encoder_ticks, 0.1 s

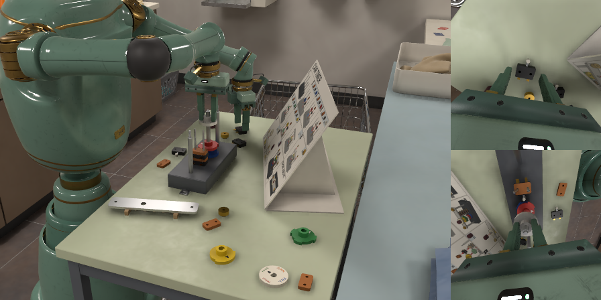R joints 103 9 -96 99 -118 102 -34, 415 25 156, 0 0 -100, -100 -4 0, 23. L joints 52 53 -54 110 103 -116 -57, 443 286 31, 0 0 -100, 60 -80 0, 57. Torso joints 307. Base. Camera 814 -1149 662, -26 86 -44, 96 29 0
3225,2151,959,3178,711,3204,1661,23,2638,2654,1433,3296,3224,724,1394,57,307,0,0,2048

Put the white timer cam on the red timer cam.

3218,2150,955,3176,707,3198,1662,12,2638,2654,1433,3296,3224,724,1394,57,307,0,0,2048
